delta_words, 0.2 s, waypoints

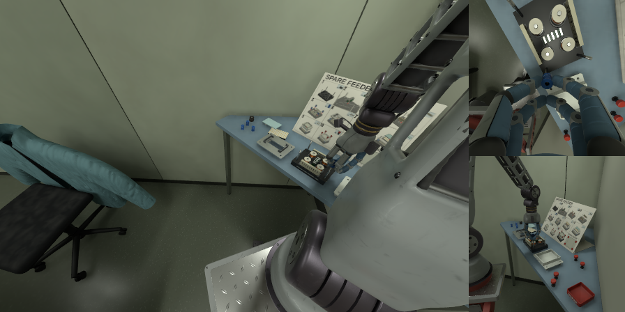R 354 409 342, 1 100 -1, 95 0 32, 12, tips 19 -13 147, 18 15 147, -18 5 146, -18 -6 146. Base. Camera 527, 0 73 69, 100 0 0

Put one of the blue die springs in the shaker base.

R down 7 near 2 tipaway 0 close 12t500510496i500486494m500489494r500511495
